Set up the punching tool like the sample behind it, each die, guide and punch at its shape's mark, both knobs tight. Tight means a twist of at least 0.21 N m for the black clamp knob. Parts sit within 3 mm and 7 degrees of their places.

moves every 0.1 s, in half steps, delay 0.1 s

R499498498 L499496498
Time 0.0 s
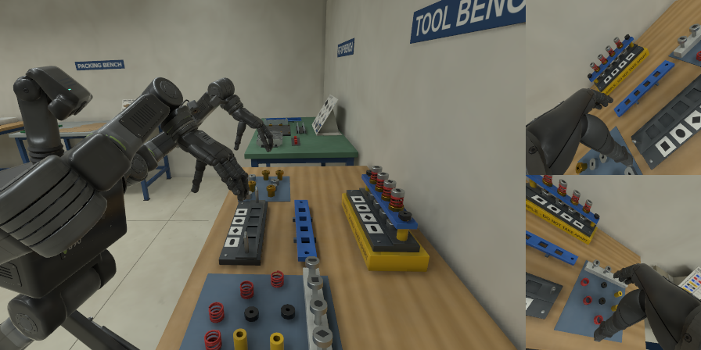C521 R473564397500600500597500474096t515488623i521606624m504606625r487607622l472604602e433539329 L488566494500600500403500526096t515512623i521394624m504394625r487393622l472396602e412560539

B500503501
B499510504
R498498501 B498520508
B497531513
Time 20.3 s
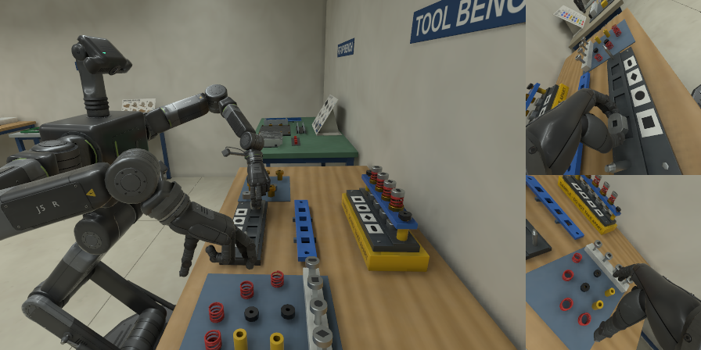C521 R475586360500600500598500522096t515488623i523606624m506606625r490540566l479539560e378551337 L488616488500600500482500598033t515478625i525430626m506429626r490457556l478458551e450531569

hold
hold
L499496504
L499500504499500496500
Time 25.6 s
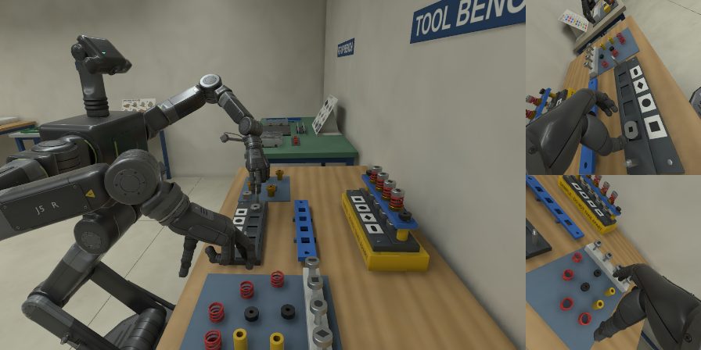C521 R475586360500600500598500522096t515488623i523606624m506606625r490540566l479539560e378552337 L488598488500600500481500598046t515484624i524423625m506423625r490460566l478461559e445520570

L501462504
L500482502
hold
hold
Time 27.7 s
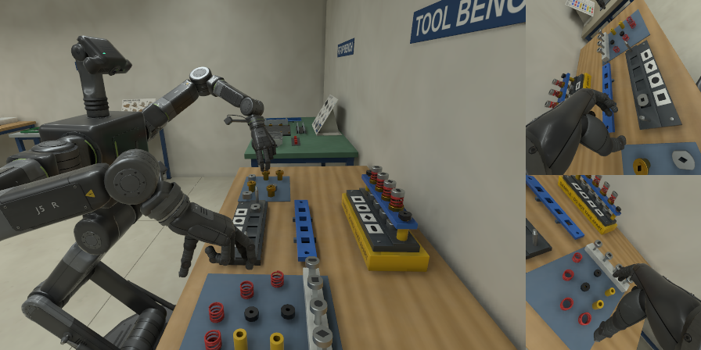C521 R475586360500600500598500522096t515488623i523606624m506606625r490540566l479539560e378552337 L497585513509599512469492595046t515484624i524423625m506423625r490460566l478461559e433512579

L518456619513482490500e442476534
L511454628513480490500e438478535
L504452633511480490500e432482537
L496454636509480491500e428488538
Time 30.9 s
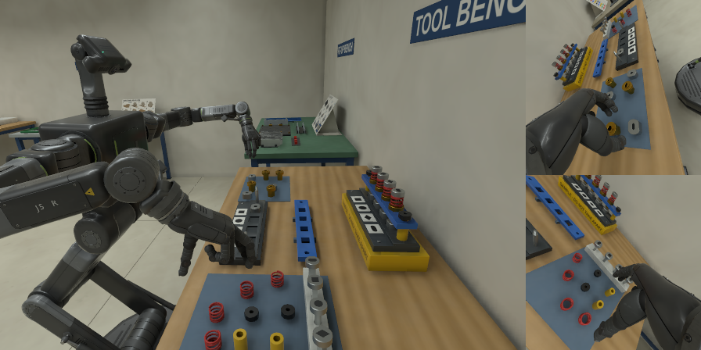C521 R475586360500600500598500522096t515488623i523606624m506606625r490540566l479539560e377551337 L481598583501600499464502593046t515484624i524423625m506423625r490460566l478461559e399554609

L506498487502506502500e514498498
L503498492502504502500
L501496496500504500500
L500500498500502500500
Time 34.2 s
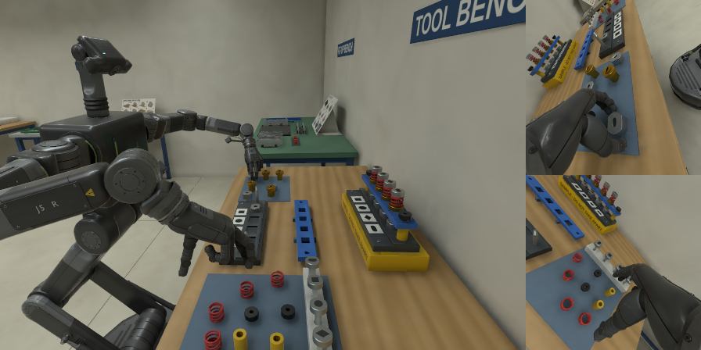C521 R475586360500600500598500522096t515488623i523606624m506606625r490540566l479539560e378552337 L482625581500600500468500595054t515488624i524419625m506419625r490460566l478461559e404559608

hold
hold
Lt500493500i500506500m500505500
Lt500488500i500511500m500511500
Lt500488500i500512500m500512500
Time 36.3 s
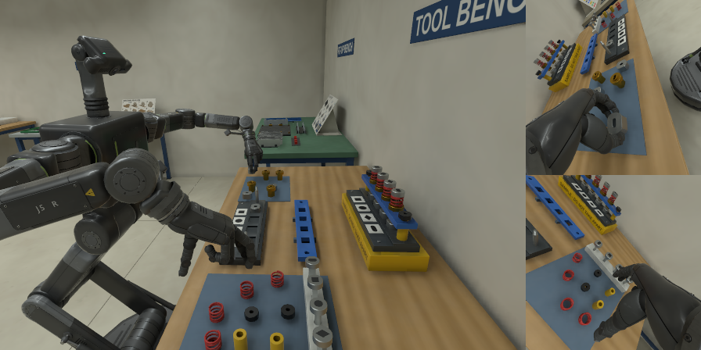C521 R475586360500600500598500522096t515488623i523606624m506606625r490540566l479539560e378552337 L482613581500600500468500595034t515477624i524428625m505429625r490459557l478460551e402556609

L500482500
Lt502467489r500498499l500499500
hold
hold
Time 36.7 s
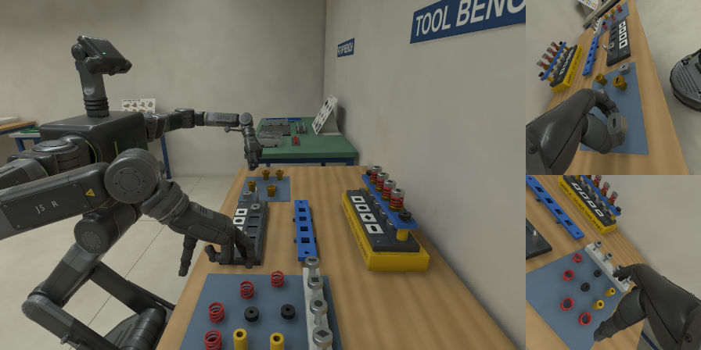C521 R475586360500600500598500522096t515488623i523606624m506606625r490540566l479539560e378552337 L482611581500600500468500595033t515477624i524428625m505429625r490457556l478458551e402556609

L500478486
L500458468
L501454433
L499470405
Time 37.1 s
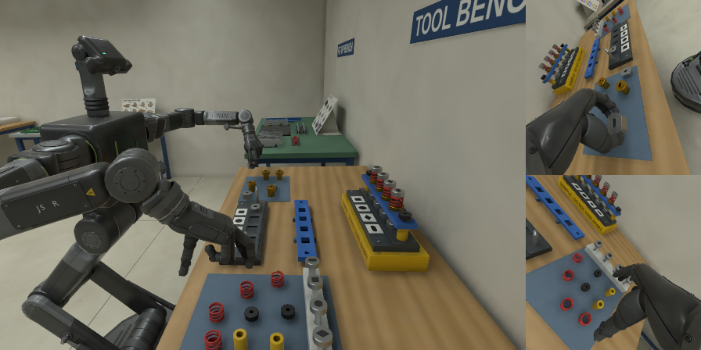C521 R475586360500600500598500522096t515488623i523606624m506606625r490540566l479539560e378552337 L482605575500600500468500595033t515477624i524428625m505429625r490457556l478458551e402555609

L501482387e522498495
L500486381
L502488381
L502490379
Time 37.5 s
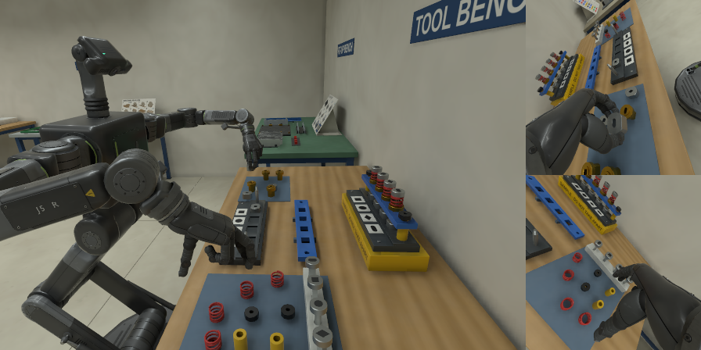C521 R475586360500600500598500522096t515488623i523606624m506606625r490540566l479539560e378552337 L482603551500600500468500595033t515477624i524428625m505429625r490457556l478458551e408556607

L502490383
L502488383500502498500
L503488385e564504467
L502486381e568500463
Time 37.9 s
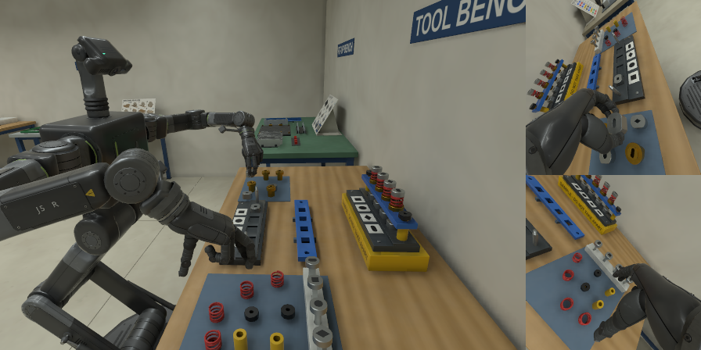C521 R475586360500600500598500522096t515488623i523606624m506606625r490540566l479539560e378552337 L483601528500600500469500595033t515477624i524428625m505429625r490457556l478458551e420558602

L502488383e573500454
L502488383498502500500e574504448
L502488383e575500442
L501486387
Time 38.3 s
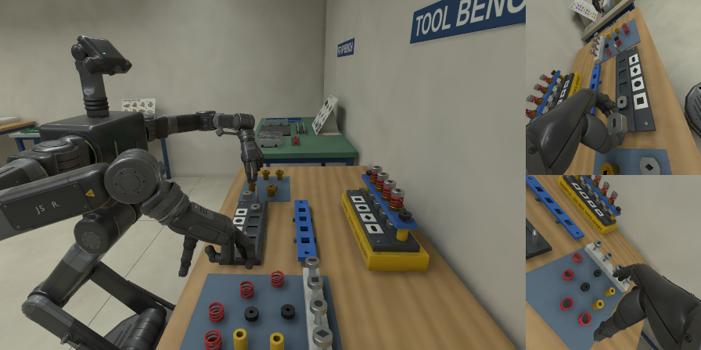C521 R475586360500600500598500522096t515488623i523606624m506606625r490540566l479539560e378552337 L484599505500600500470500595033t515477624i524428625m505429625r490457556l478458551e435558591

L501486385
L499486387
L499486385
L499486385
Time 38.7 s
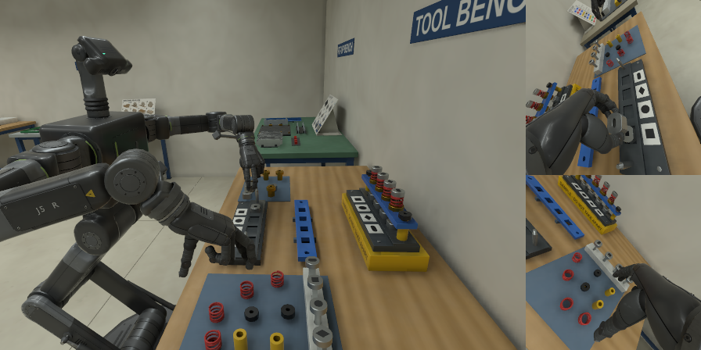C521 R475586360500600500598500522096t515488623i523606624m506606625r490540566l479539560e378552337 L484597481500600500470500595033t515477624i524428625m505429625r490457556l478458551e449557576

L500486383500502498500e556488404
L501488385e548486403
L500490383e542488393
L499498387498500500500e533494399
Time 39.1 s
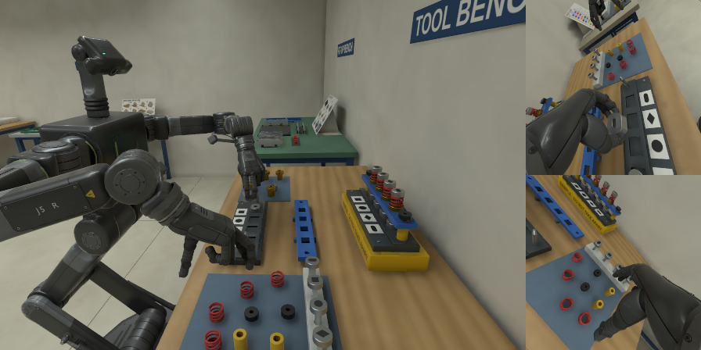C521 R475586360500600500598500522096t515488623i523606624m506606625r490540566l479539560e378552337 L484596458500600501471500596033t515477624i524429625m505429625r490457556l478458551e459555556

L500524397
L499554417
L499578450
L499586480i497518495m501516495
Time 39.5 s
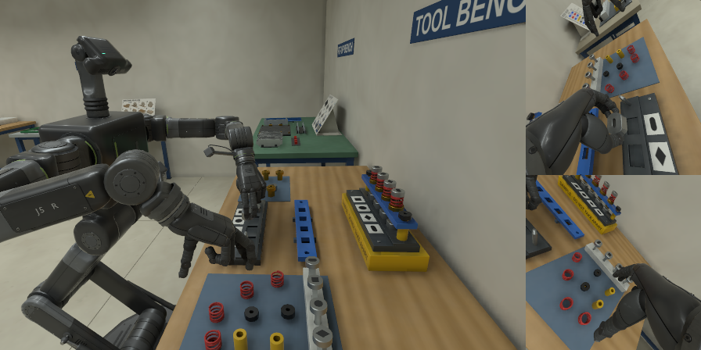C521 R475586359500600500598500522096t515488623i523606624m506606625r490540566l479539560e378552337 L484605440500600500471500596033t515477624i524429625m505429625r490457556l478458551e462559540

L500576498
L498554502
L498526502
hold
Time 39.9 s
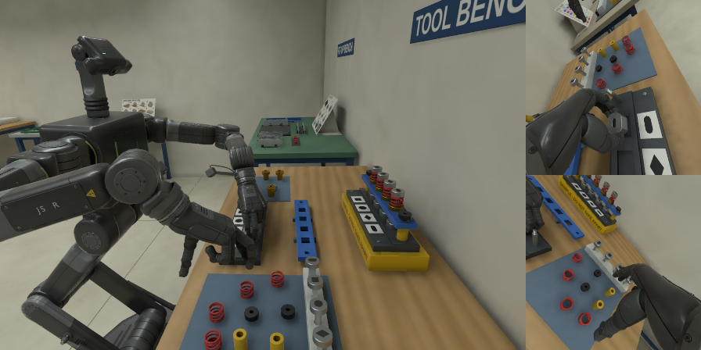C521 R475586360500600500598500522096t515488623i523606624m506606625r490540566l479539560e378552337 L485617439500600500471500596033t515477624i524428625m506429625r490457556l478458551e461567539

L498498502
hold
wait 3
L499494504
hold
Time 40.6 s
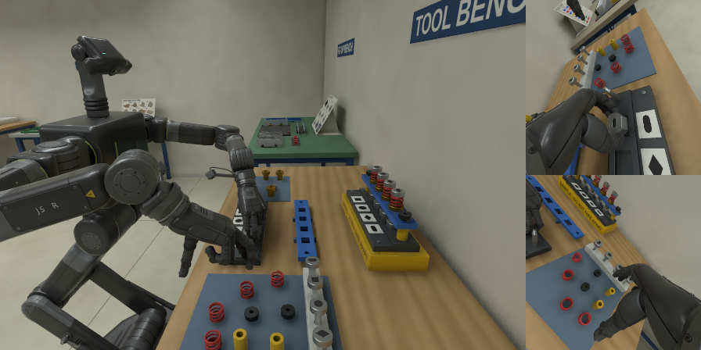C521 R475586360500600500598500522096t515488623i523606624m506606625r490540566l479539560e378552337 L485617439500600500471500596033t515477624i524428625m506429625r490457556l478458551e461567539

hold
hold
L496498503499504492500
L496500501500508484500e501494504
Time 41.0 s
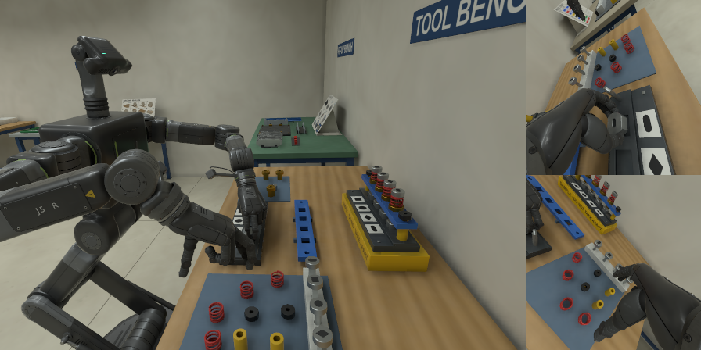C521 R475586360500600500598500522096t515488623i523606624m506606625r490540566l479539560e378552337 L485617440501600500471501596033t514477624i524428625m506429625r490457556l478458551e461567540

L494504501500506482500t504468488i497519495
L494504503500502484500
L496506503499500490500
L496504503
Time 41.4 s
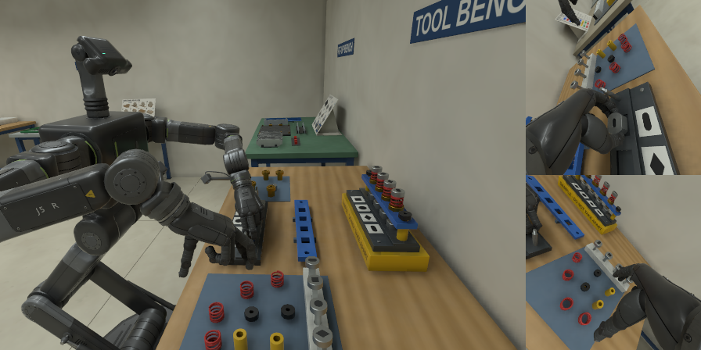C521 R475586360500600500598500522096t515488623i523606624m506606625r490540566l479539560e378552337 L484618439512599499474504597033t515477624i524428625m506429625r490457556l478458551e461567541

L496504503
L494500503
L492498501
L492498501
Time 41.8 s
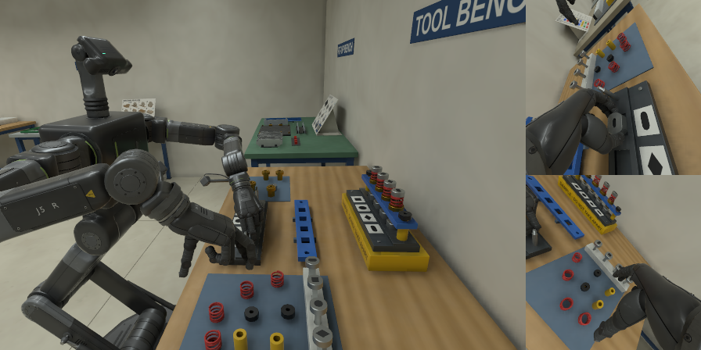C521 R475586360500600500598500522096t515488623i523606624m506606625r490540566l479539560e378552337 L484619440512599499474504597033t515477624i524428625m506429625r490457556l478458551e461567541

L494498501500500502500
L496500501501500506500
L498502500499502510500
L500502500500502512500
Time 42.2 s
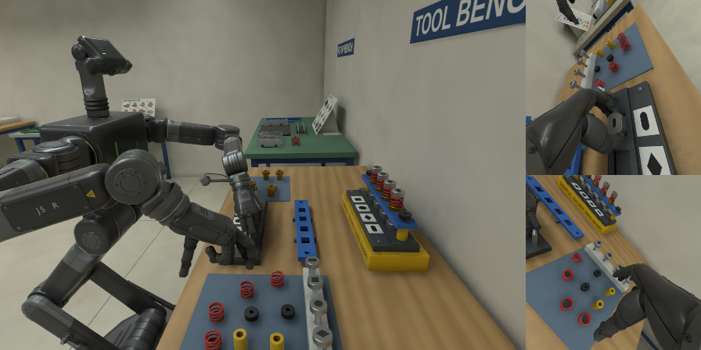C521 R475586360500600500598500522096t515488623i523606624m506606625r490540566l479539560e378552337 L484620439509600499474503597033t515477624i524428625m506429625r490457556l478458551e461567540

L500502502500500514500
L500502502502500512500
L500504502501500510500
L500504502
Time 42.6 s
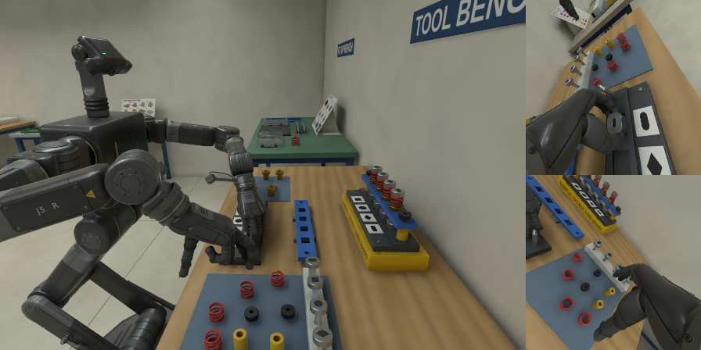C521 R475586360500600500598500522096t515488623i523606624m506606625r490540566l479539560e378552337 L485621439502600500474501597033t515477624i524428625m506429625r490457556l478458551e461568539

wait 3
L498504502t501483496i498510498m500508498
Lt500499500i500500501m500501500
Lt500501500i500499500m500499500
L498504502t500501500i500498500m500498500
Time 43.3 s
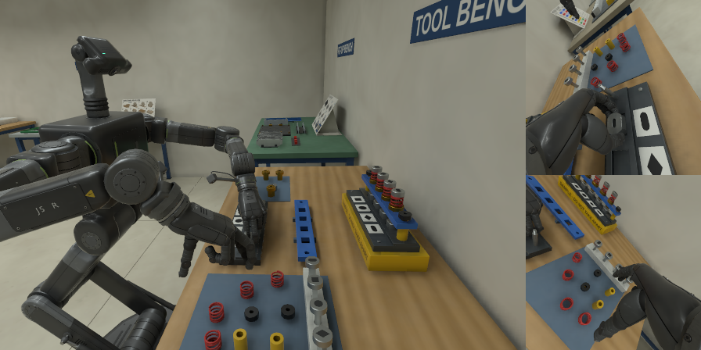C521 R475586360500600500598500522096t515488623i523606624m506606625r490540566l479539560e378552337 L485621439501600499474501597036t515479624i524428626m506428626r490457556l478458551e461568539

Lt500501500i500498500m500498500
Lt500502500i500497500m500497500
Lt500506500i500493500m501494500r500502504l501501503
Li500492500m501494500l500501503
Lt500505500i500493500m501495500r500502507l501502505
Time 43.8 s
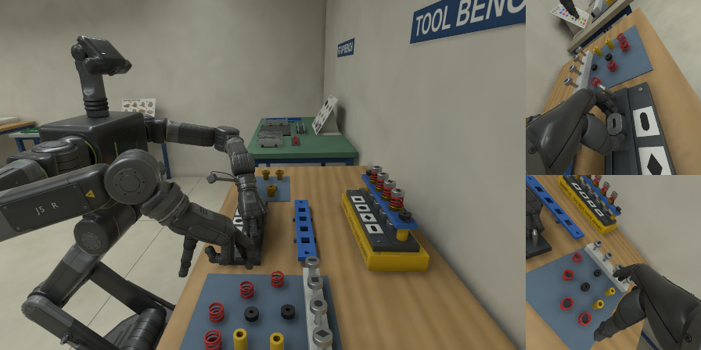C521 R475586360500600500598500522096t515488623i523606624m506606625r490540566l479539560e378552337 L485621439501600500474501597044t515483624i524423625m506424625r490458558l478459553e461568539

Lm500496500r500500504l500501503
L498496502i500497500r500500503l500500503
L498482502t500499500i500499500m500499500r500501504l501501504e504484497
L500462502t501492500i500504500m500504500r500501502l501501502e504474499
